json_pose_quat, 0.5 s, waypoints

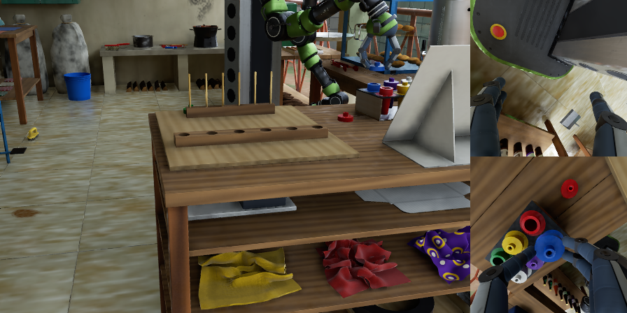R 685 -141 960, 0 0 -100, -85 -53 0, 37, tips 0 -27 145, 12 28 147, -12 26 147. L 36 207 524, -38 -14 -91, -86 -31 41, 126, tips 0 75 145, 12 -74 147, -12 -74 146. Base. Camera 1630 -1371 1179, -76 55 -33, 59 81 1
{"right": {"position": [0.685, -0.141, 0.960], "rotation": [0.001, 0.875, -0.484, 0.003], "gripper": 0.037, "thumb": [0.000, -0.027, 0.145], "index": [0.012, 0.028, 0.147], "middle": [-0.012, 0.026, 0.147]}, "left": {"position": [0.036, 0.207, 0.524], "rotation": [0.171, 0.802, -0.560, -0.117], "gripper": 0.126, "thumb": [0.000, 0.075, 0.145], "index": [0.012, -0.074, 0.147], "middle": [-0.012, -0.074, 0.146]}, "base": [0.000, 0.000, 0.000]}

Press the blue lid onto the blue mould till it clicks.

{"right": {"position": [0.687, -0.144, 0.958], "rotation": [0.001, 0.875, -0.484, 0.001], "gripper": 0.023, "thumb": [0.000, -0.015, 0.142], "index": [0.012, 0.016, 0.144], "middle": [-0.012, 0.016, 0.144]}, "left": {"position": [0.037, 0.206, 0.525], "rotation": [0.170, 0.802, -0.560, -0.119]}, "base": [-0.017, 0.021, 0.000]}
